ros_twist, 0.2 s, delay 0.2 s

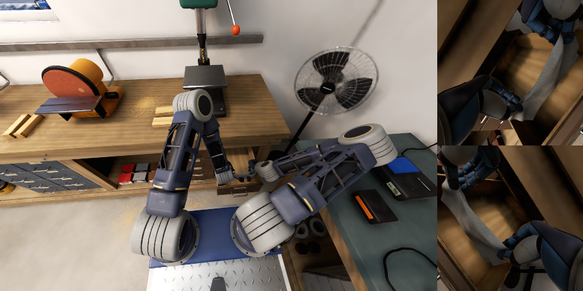R 517 -229 718, 0 0 -100, 99 16 0, 0, tips 13 25 104, 18 37 104, 4 37 105, -11 38 102. L 518 -85 718, 0 0 -100, -99 15 0, 0, tips 13 -26 104, 18 -39 104, 3 -37 105, -11 -38 102. Camera 136 -7 1492, 60 -5 -80, -9 -100 0

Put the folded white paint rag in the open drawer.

right_twist: {linear: {x: 0.073, y: 0.000, z: -0.102}, angular: {x: 0.00, y: 0.00, z: 0.00}}
right_gripper: {position: 0.000}
right_thumb: {thumb_x: 0.000, thumb_y: 0.000, thumb_z: 0.000}
right_index: {index_x: 0.000, index_y: 0.000, index_z: 0.000}
right_middle: {middle_x: 0.000, middle_y: 0.000, middle_z: 0.000}
right_ring: {ring_x: 0.000, ring_y: 0.000, ring_z: 0.000}
left_twist: {linear: {x: 0.074, y: 0.000, z: -0.103}, angular: {x: 0.00, y: 0.00, z: 0.00}}
left_gripper: {position: 0.000}
left_thumb: {thumb_x: 0.000, thumb_y: 0.000, thumb_z: 0.000}
left_index: {index_x: 0.000, index_y: 0.000, index_z: 0.000}
left_middle: {middle_x: 0.000, middle_y: 0.000, middle_z: 0.000}
left_ring: {ring_x: 0.000, ring_y: 0.000, ring_z: 0.000}
